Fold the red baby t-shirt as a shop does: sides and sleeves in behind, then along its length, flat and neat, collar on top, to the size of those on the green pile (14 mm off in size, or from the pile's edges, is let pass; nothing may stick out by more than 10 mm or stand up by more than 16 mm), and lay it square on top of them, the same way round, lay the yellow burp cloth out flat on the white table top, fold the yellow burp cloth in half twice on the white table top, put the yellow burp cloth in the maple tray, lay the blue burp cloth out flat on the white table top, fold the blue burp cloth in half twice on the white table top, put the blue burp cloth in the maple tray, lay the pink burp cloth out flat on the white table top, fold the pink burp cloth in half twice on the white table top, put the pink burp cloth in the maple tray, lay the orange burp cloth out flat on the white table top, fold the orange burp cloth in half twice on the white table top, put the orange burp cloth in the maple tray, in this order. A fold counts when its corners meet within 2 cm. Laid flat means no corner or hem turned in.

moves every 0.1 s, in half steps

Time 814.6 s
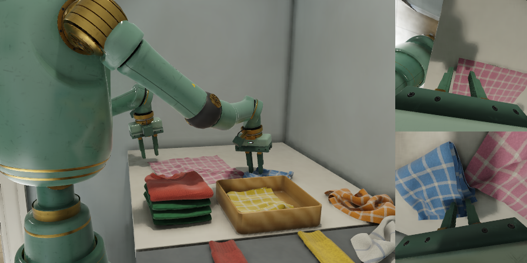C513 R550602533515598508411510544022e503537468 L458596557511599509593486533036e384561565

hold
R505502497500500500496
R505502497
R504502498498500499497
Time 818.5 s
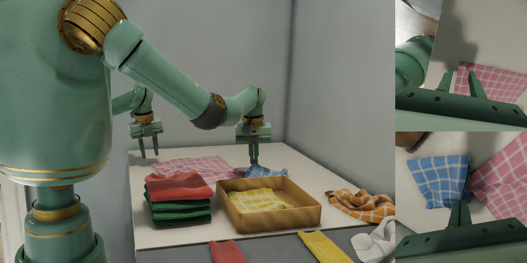C513 R547593530508599509401507514002e506537462 L458596557511599509593486533036e384561565

R496516502
R497504500500498500500
hold
hold
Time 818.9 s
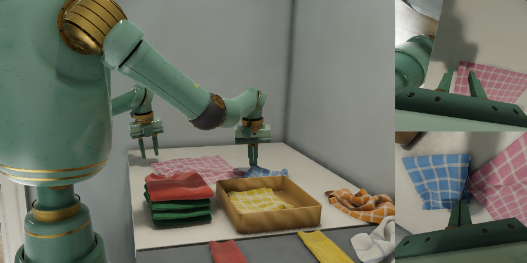C513 R546594530508599509401507512002e505537463 L458596557511599509593486533036e384561565

hold
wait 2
R502508501
R506518502
R507520504500500503500
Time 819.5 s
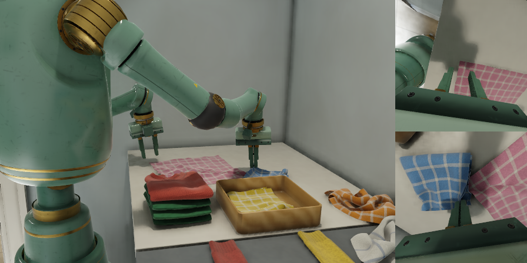C513 R547596530508599509401507512002e505537464 L458596557511599509593486533036e384561565

R506518505
R503510503
hold
hold
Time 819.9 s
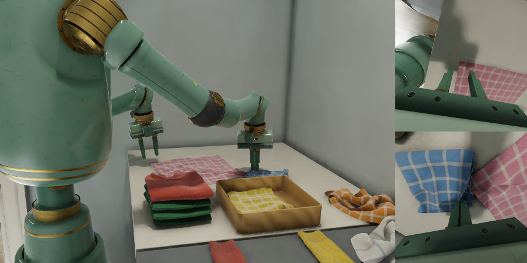C513 R548599531507599509401505512002e505536466 L458596557511599509593486533036e384561565

hold
hold
R494500500500500500514
R489500501500500500524
R483500501
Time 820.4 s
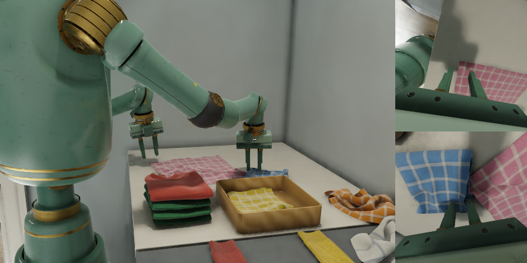C513 R547599531507599509401505512025e504537466 L458596557511599509593486533036e384561565

R480502502
R480500502
R477496502
R477494502
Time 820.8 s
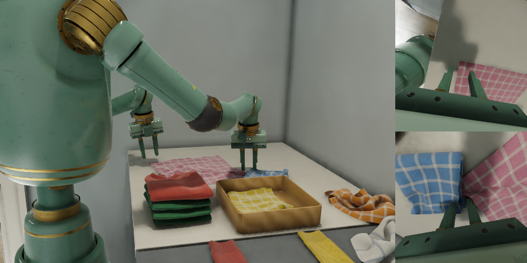C513 R543599532507599509401506512026e503539464 L458596557511599509593486533036e384561565

R480492502
R486484501
R487478500
R492476501
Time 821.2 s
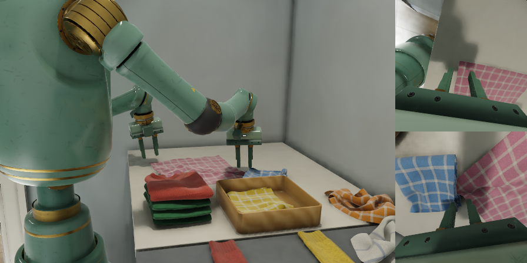C513 R539596532507599510401506512026e503540462 L458596557511599509593486533036e384561565

R497478500500500500506
R500476500
R503476500
R504478501
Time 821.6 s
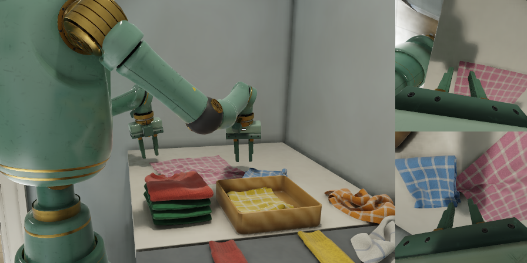C513 R539591532507599510401506512032e504539462 L458596557511599509593486533036e384561565

R506478500
R507478498499500502500
R510482498499500502508
R510486498
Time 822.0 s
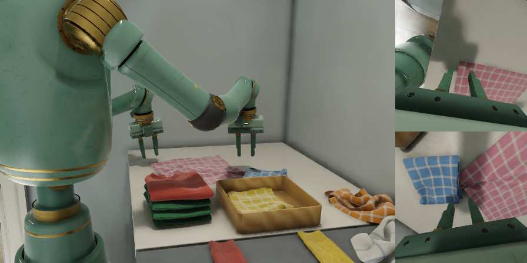C513 R541586532506599509401505512040e505537462 L458596557511599509593486533036e384561565

R508486499
hold
hold
hold
hold
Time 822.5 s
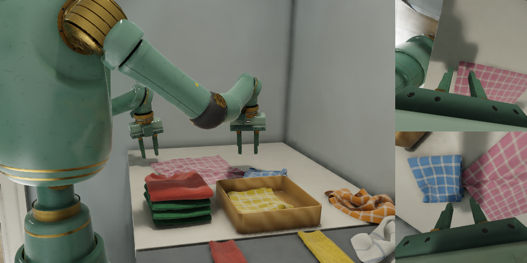C513 R542585532506599509401505512040e506536463 L458596557511599509593486533036e384561565

R523516475500508500508
R547534453499516502515
R555540444497520503500
R551534449499518502500
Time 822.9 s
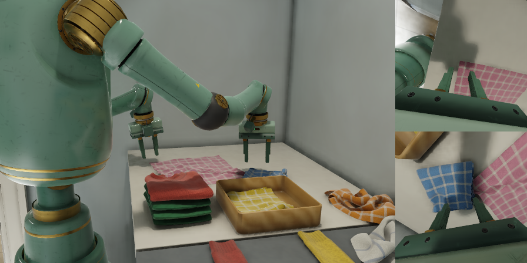C513 R550591524505600507402504522055e507536460 L458596557511599509593486533036e384561565

R531520469500510500500
hold
hold
hold
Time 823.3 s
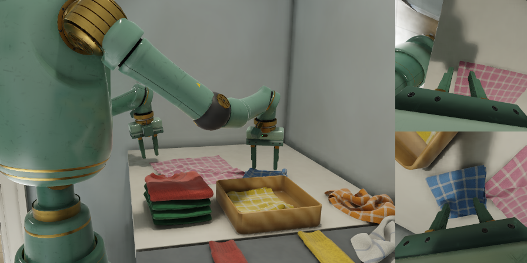C513 R554593520505600507404503526055e508536458 L458596557511599509593486533036e384561565

hold
R500508500
R500518500
R500522500
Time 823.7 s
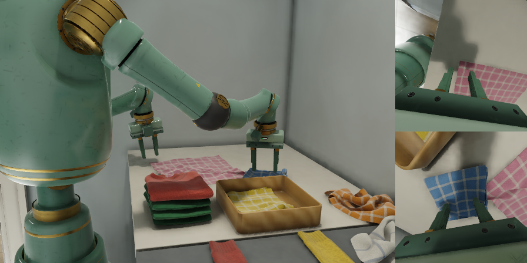C513 R554596520506600507404504526055e507536459 L458596557511599509593486533036e384561565

R500524500
R499524502
R500520500
R498512499
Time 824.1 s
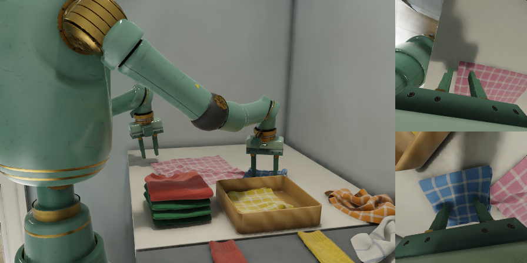C513 R554601520506600507404504526055e506537460 L458596557511599509593486533036e384561565

R498504499
R500502500
R500502500
R500502500
hold
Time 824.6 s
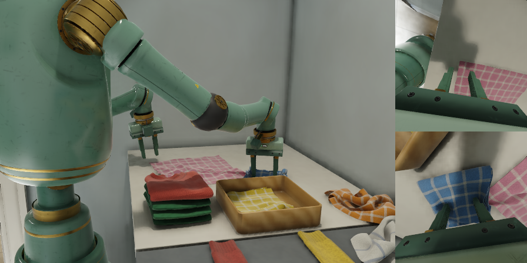C513 R554602520506600507404504526055e506537460 L458596557511599509593486533036e384561565

R500502503500496500500
R500502506500490500500
R501500508501484498500
R501500511501482498500
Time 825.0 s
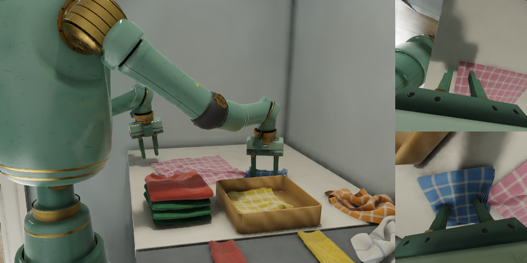C513 R554602521505600508402503519055e506536462 L458596557511599509593486533036e384561565

R501500511501480498500
R501500511501478498500
R502500513500478500500
R504500514501478498500
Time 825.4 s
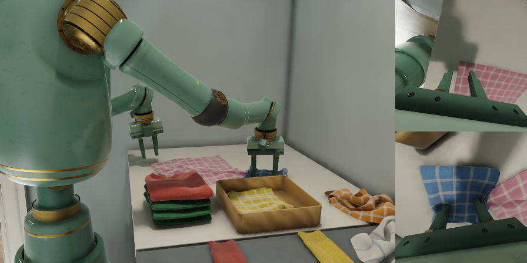C513 R555602523504600509400504505055e507534465 L458596557511599509593486533036e384561565

R502500513501476498500
R502500513501476498500
R502500513501478498500
R502500513501478498500
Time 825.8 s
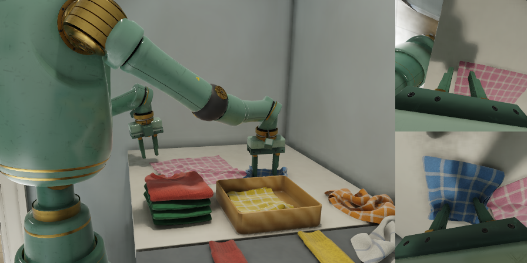C513 R555602527503599510401504485055e507532468 L458596557511599509593486533036e384561565

R502500513501480498500
R502500510500482497500
R501500508500484497500
R501500508501488498500
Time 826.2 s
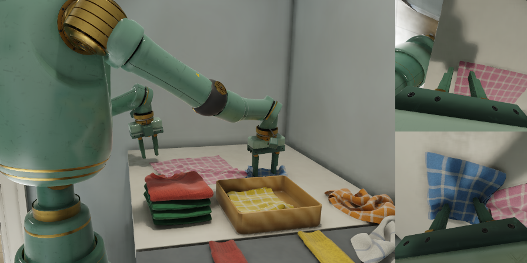C513 R556602529502599510405505471055e507530472 L458596557511599509593486533036e384561565

R502500504500494500500
R500500500500498500500
hold
hold
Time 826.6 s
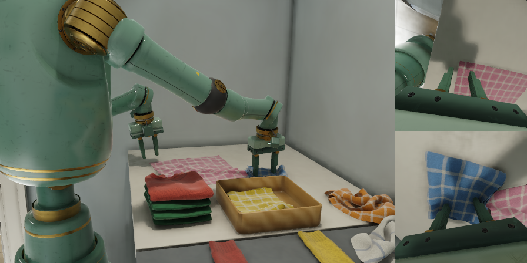C513 R556602530501599511405505468055e507529473 L458596557511599509593486533036e384561565

hold
R500484497
R498466496
R497458495
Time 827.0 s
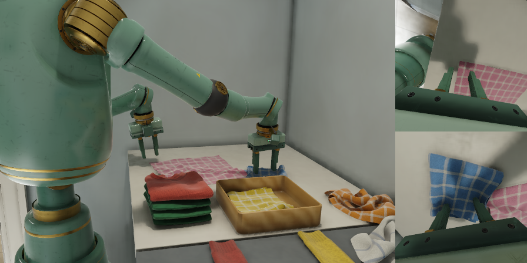C513 R556598529502599511405505468055e507530470 L458596557511599509593486533036e384561565

R494460495
R487466494
R479472490499500502496
R466472484496500502500
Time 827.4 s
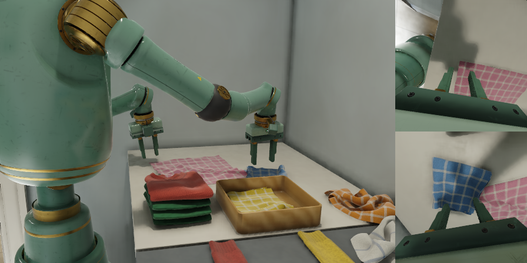C513 R553590528502599511405505468051e508532464 L458596557511599509593486533036e384561565

R450474479495498503500
R438476477
R428480473495500503496
R421484470
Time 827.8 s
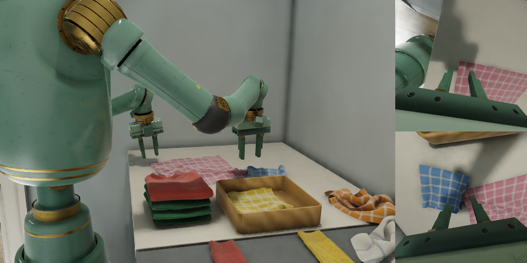C513 R540585522501600508406503467047e507538454 L458596557511599509593486533036e384561565

R418488470495500503500
R420494471495498503500
R426498476496498505500
R430500477
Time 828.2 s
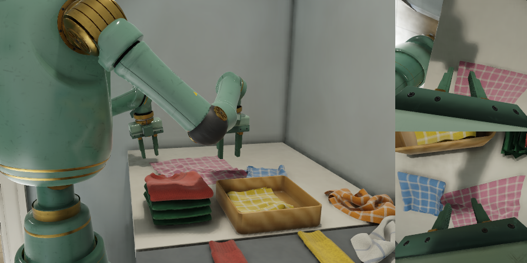C513 R523583517500600505406502467047e505542445 L458596557511599509593486533036e384561565

R432504479497500503495
R436506480499500502500
R437510478
R436514480
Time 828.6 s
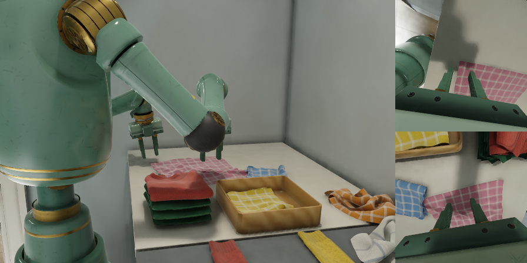C513 R509584512500600505406501467042e503544439 L458596557511599509593486533036e384561565

R436514480
R437516481e479518485
R440518484e476520488
R444520486e478520489
